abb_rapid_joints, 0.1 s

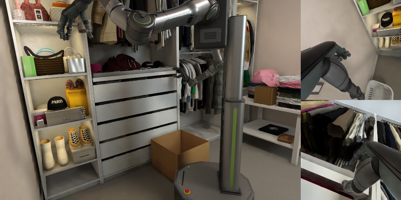R joints -25 37 78 50 71 -7, 369 -690 1059, 91 -42 0, 0 0 100, 37, tips 18 18 148, 18 94 149, 7 52 89, -12 48 79, -26 47 71. L joints 44 56 97 54 -100 17, 689 495 1343, 0 0 -100, -100 0 0, 114, tips 18 13 147, 25 -124 148, 5 -124 149, -15 -125 145, -33 -123 122. Torso joints 941. Camera 117 1344 1222, 24 -94 -22, -97 -24 -5
T_ROB_R: MoveAbsJ [-25.0,37.2,77.7,49.9,70.6,-7.0], vmax, fine, tool0;
T_ROB_R: g_MoveTo 37.4;
T_ROB_R: Set_thumb [18.1,17.6,148.0];
T_ROB_R: Set_index [18.0,93.6,149.1];
T_ROB_R: Set_middle [7.1,52.0,88.6];
T_ROB_R: Set_ring [-11.8,47.9,78.9];
T_ROB_R: Set_little [-25.6,46.6,71.0];
T_ROB_L: MoveAbsJ [44.5,56.3,96.6,53.5,-100.0,17.4], vmax, fine, tool0;
T_ROB_L: g_MoveTo 114.2;
T_ROB_L: Set_thumb [17.9,12.6,147.0];
T_ROB_L: Set_index [25.1,-124.1,148.4];
T_ROB_L: Set_middle [4.8,-124.5,149.1];
T_ROB_L: Set_ring [-14.9,-125.3,144.6];
T_ROB_L: Set_little [-33.4,-122.9,122.4];
Set_torso [941.1];

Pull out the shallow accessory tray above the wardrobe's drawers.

T_ROB_R: MoveAbsJ [-24.5,37.5,77.1,50.0,70.5,-6.8], vmax, fine, tool0;
T_ROB_R: g_MoveTo 37.9;
T_ROB_R: Set_index [18.0,93.7,149.1];
T_ROB_R: Set_middle [7.5,52.0,88.5];
T_ROB_R: Set_ring [-11.8,47.9,78.5];
T_ROB_R: Set_little [-25.4,46.7,70.9];
